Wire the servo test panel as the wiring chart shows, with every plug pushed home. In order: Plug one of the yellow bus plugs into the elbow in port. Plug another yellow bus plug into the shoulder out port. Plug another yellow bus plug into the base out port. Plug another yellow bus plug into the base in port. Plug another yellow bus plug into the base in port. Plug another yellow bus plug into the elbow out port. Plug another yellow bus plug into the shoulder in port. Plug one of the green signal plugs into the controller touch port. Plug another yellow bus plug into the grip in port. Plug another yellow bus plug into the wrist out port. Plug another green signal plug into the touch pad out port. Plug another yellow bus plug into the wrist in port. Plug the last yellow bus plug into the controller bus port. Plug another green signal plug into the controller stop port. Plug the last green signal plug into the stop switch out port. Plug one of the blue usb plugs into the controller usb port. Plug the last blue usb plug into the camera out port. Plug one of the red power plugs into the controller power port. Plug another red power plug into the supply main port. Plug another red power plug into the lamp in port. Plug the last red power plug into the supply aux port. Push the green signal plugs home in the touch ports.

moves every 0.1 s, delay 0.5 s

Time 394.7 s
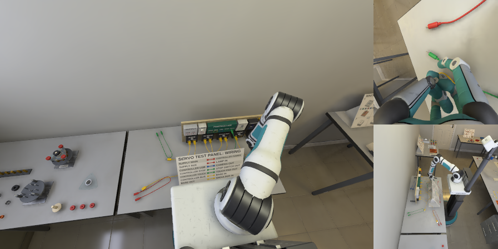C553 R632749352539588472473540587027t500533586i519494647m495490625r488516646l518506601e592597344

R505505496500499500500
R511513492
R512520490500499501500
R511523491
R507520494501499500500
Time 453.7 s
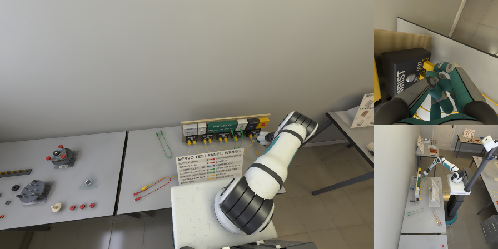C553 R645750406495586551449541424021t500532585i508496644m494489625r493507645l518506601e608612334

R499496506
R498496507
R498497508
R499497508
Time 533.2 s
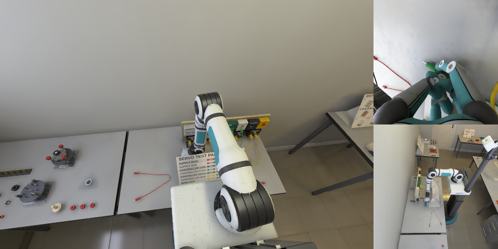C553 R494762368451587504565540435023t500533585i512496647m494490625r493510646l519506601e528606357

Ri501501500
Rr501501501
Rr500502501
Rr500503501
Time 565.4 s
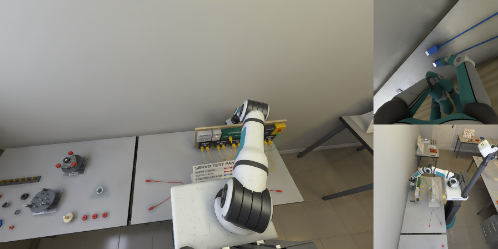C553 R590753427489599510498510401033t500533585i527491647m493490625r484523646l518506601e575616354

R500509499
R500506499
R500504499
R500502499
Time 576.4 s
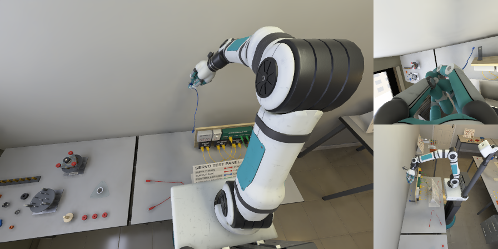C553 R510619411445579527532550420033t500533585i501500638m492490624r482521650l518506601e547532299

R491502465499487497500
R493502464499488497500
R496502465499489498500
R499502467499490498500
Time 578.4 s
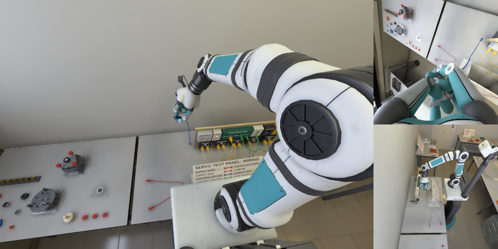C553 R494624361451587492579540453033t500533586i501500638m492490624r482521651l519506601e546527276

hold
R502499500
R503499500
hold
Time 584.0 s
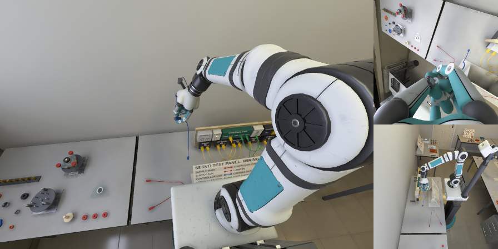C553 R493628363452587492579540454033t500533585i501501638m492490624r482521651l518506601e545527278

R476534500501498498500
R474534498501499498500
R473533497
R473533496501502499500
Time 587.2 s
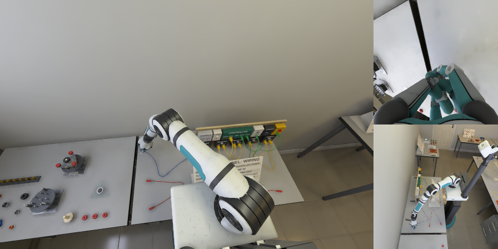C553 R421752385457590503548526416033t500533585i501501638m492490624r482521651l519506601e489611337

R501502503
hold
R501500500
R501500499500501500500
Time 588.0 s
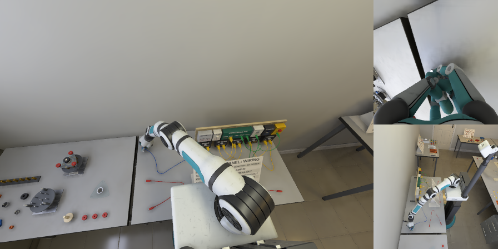C553 R419762394456590503546526415033t500533585i501501638m492491624r482520651l519506601e492632338

R501499499i510497501
Ri510497500m498498496r504500498l500501496
Ri510497500r503500498
Ri514496504
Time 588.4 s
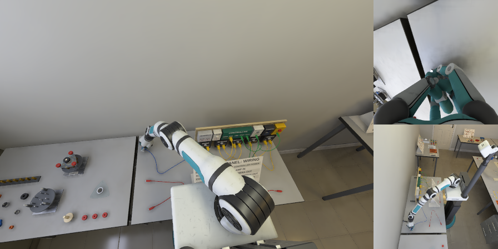C553 R419762394456590504546526415033t500533586i501501638m492490624r481520650l519506600e492632338

Ri509497505
Ri504498505
Ri500499504
Ri498498503
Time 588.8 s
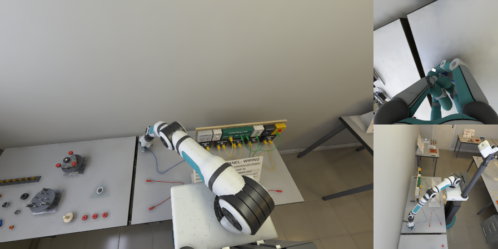C553 R419763394456590504546526415028t500532590i513497640m494493629r488520647l518505606e492632338

Ri499498503
Ri502498504
R501498499i507498504
R501491498i512499504
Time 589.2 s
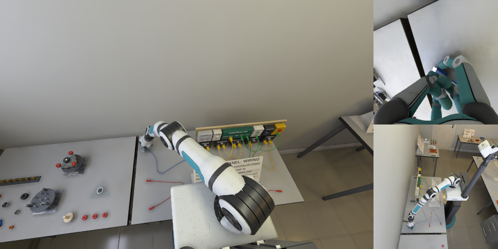C553 R419762394456590504546526415027t500532590i521494644m494493629r490520645l518504606e492632338

R503483498500498500500i516500502
R511475496500492500500i509501500
R521471493500484500500i498501498
R528475490501474499500i493500498
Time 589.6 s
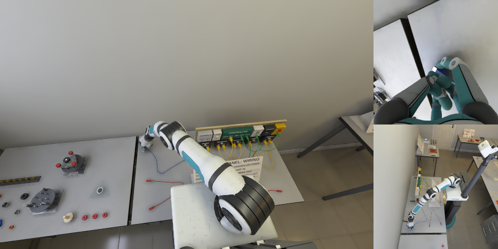C553 R419762394456590504546526415027t500531590i517493646m494493629r490520645l518504606e492632338

R533483488502467498500i492500499
R535489487503465497500i495500499
R535491487503464497500
R534492487503464498500
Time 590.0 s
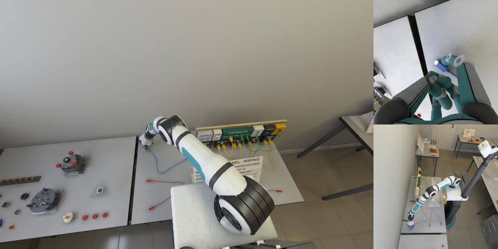C553 R422755393456590500553526419027t500532590i530493649m494493629r490520645l518504606e492624339

R535494486503463498500
R535494486503463498500
R534494487503463497500
R532494487503463497500
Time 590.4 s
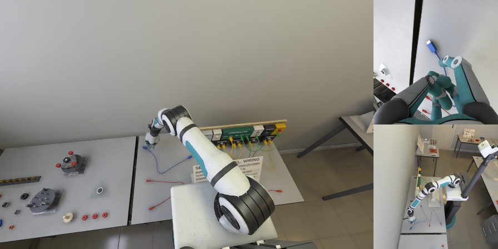C553 R436748388463591485585527454027t500531590i522493647m494494629r490520645l518504606e497613343

R531495487503463497500
R531495488502462496500
R530495488501462496500
R528496488501462495500
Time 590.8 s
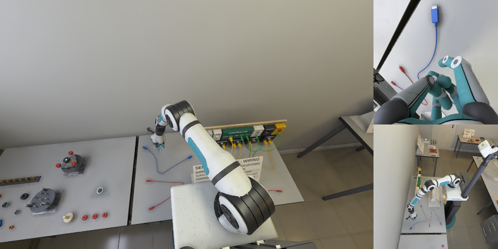C553 R451746382477593472597525506027t500532590i522493647m494494629r490520645l518504606e500608345

R527496488501462495500
R525496488500462494500
R524496490499463494500
R524497490498463494500
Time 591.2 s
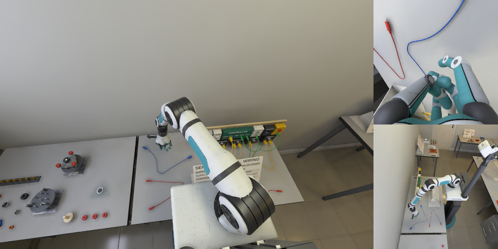C553 R464744377498595469579520558027t500531590i522493647m494494629r490520645l518504606e500603344

R523497490498462493500
R521497491498462493500
R520498491497463493500
R520499491496464492500
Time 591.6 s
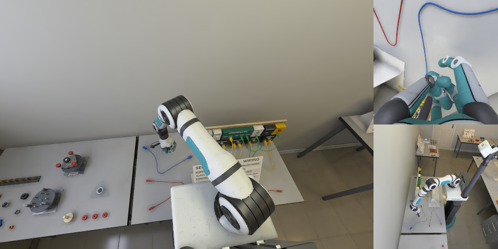C553 R476742372521595475537516592027t500532590i522493647m494494629r490520645l518504606e497599342

R520501492495464492500
R518502492495464493500
R518503493495464493500l501502494
R517505494494464493500
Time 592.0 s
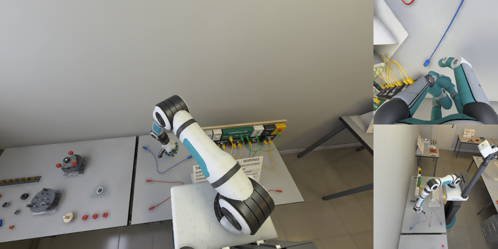C553 R486741369540591490483518597027t500532591i522493647m494494629r490520645l518504606e494595338

R515508495493465494500
R512510497493468496500
R509512499493471497500
R507512500494477498500
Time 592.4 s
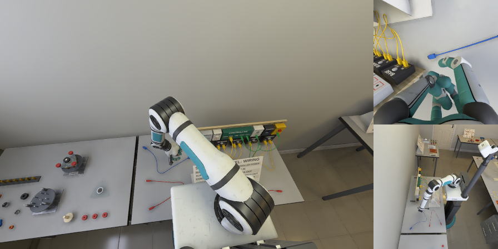C553 R495742367550586509438529572027t500531590i522493647m494494629r490520645l518504606e490593334

R505510500496484500500
R503506500498491501500
hold
hold
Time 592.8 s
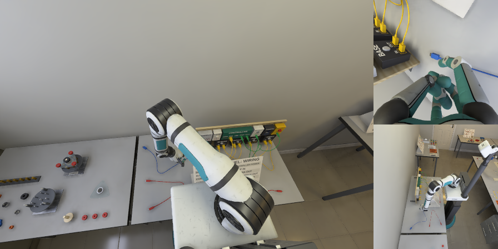C553 R500746366548584525414541530027t500532591i522493647m494494629r490520645l518504606e488594333

hold
hold
Ri497501500m495491487r500496501l502503488
Rm494489484r499496501
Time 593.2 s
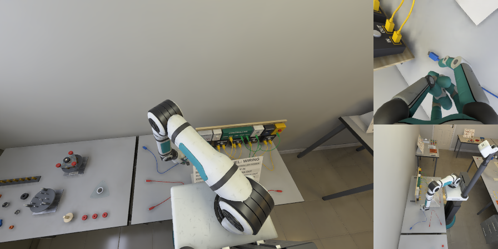C553 R501750366543585530410543508026t500531590i522493647m494494629r490520645l518504607e488596334

Ri498501500m494489484l502502488
Rm494490484l502502488
R501499499r499500500
hold
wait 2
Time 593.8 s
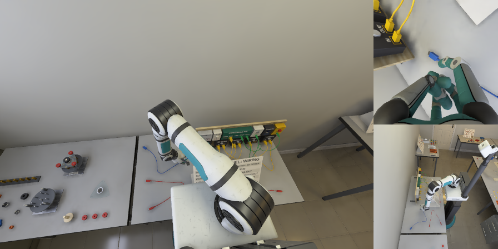C553 R501750366543585530410542509026t500532590i520493647m493493628r489518646l518504605e488596334

hold
R508504504500503500500m494490484
R514511509500505499500
R518518511501506499500
R517522511501505500500
R511520507500503500500
R505515502
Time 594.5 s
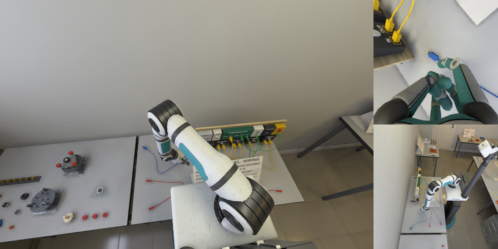C553 R502750367543585530410542509026t500532589i519494647m494492627r488517646l518504604e488596334

R501508499
hold
hold
hold
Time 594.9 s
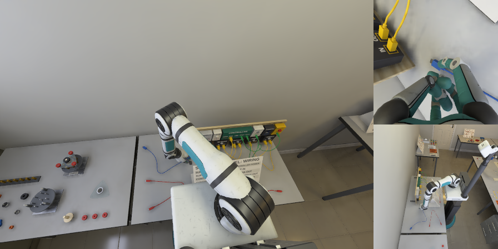C553 R509759371546585527411543517026t500531588i519494647m494492627r488517646l518504604e492604339

hold
Ri487504496r507490497
Ri483505491r510486493
Ri483505491r510486492
Ri481507487r512485488
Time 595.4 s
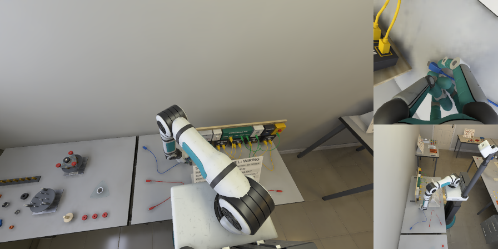C553 R509762372547584526412544517026t500532589i519494647m494492627r488517646l518504604e492609340

Ri483509487r514486487
Rr514487488
Ri484510488
hold
hold
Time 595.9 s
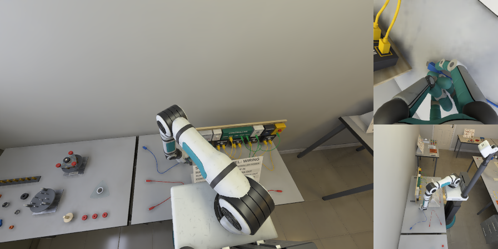C553 R509762372547584526412544517022t500531588i512494645m494492627r490511645l518504604e492609340

R501490499
R502479499498499501500
R503468498495496502500
R506461497492493503500
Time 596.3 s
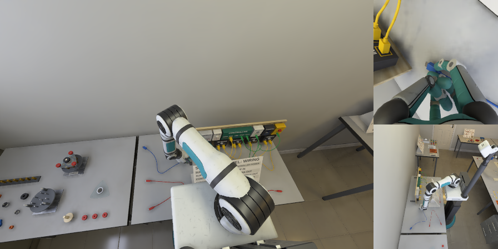C553 R509762372547584526412544517022t500532589i511493644m494492627r489509645l518504604e492609340

R511456494490490504500
R515455491489489505500
R519455490490489505500
R523456490491489505500
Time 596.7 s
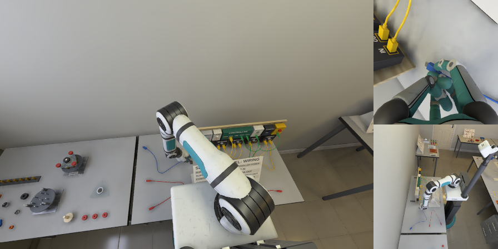C553 R509756371545585525411543514022t500532588i511493644m494492627r489509645l518504604e493604340

R527458490492489505500
R530459490493490505500
R533461491494490506500
R537464492496490506500
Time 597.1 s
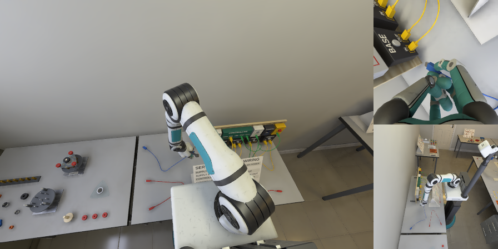C553 R513737369536591519408538495022t500532589i511493644m494492627r489509645l518504604e501583339

R541468494498491505500
R543472495499492505500
R545478497500492505500
R546483499501492504500
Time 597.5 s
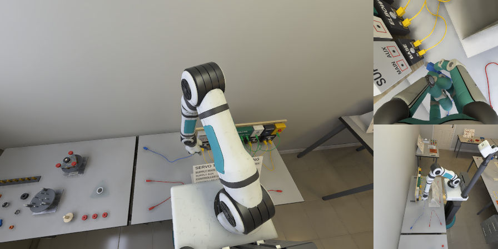C553 R524719364526596513407528475022t500532589i511493644m494492627r489509645l518504604e517562335

R547488500501492503500
R545492501502493503500
R534497501502494502500
R521499502502496500500
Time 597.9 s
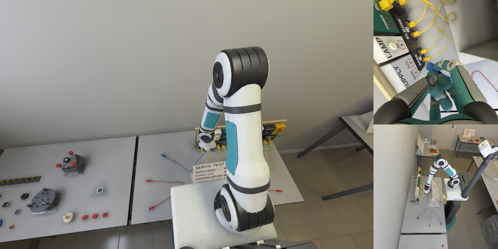C553 R541706362515598513409519462022t500532589i511493644m494492627r489509645l518504604e535548327

R515499502501497500500
R514499502502497500500
R515499501502497500500
R515499501501497500500
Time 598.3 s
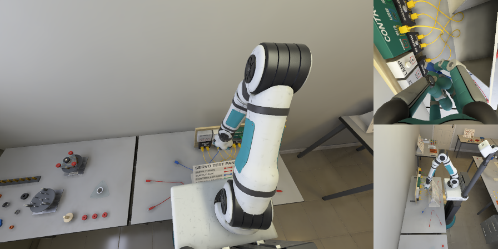C553 R560702363508598517413515453022t500532589i511493644m494492627r489509645l518504604e551543322

R515501501502497501500
R515502502502496501500
R516503502503496500500
R516503502503496499500e512505501
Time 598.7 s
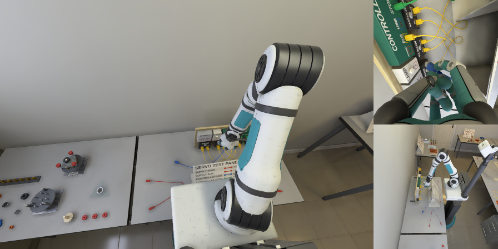C553 R567702364506598519416516448022t500532588i511493644m494492627r489509645l518504604e557544322

R515503500503495500500e514502506
R519506503503494500500
R526513505504491500500
R531515508506487499500
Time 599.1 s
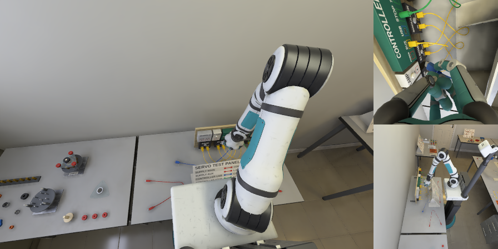C553 R573703365504598522419516444022t500532589i511493644m494492627r489509645l518504604e562544322

R533520509509484499500
R531524511511482498500
R522525514512483498500
R511524516513487499500
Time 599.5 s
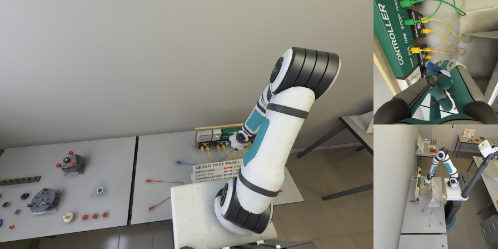C553 R580705367502596526423518439022t500532588i511493644m494492627r489509645l518504604e567547323

R503518516512492500500
R500511515509497500500
R499505511
R498501504502500500500
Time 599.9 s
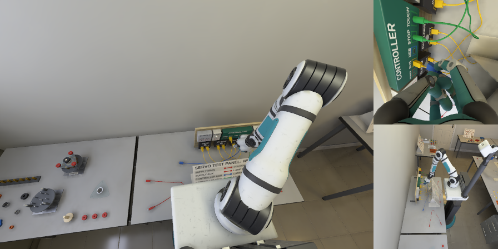C553 R593715372495592539441529425022t500532589i511493644m494492627r489509645l518504604e581556327

hold
hold
hold
hold
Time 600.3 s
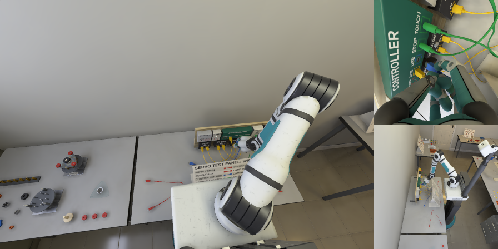C553 R595722379491586551448540424022t500532588i511493644m494492627r489509645l518504604e590568332

hold
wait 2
R499499499
R498499499
hold
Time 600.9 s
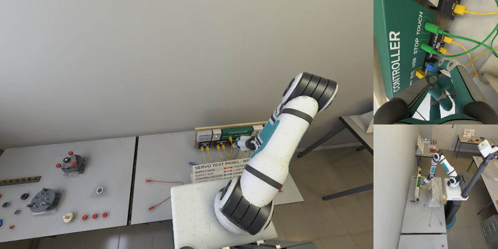C553 R595722380491585552448540425022t500532588i511493644m494492627r489509645l518504604e590569332

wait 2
R499499501
R498499504
R498499506499500500500
R498499506
R499499505
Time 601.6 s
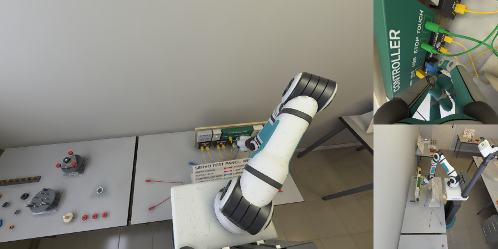C553 R594722380491585552448540425022t500532589i511493644m494492627r489509645l518504604e590569332

R499499503
R499499502
R499499502
R499499502
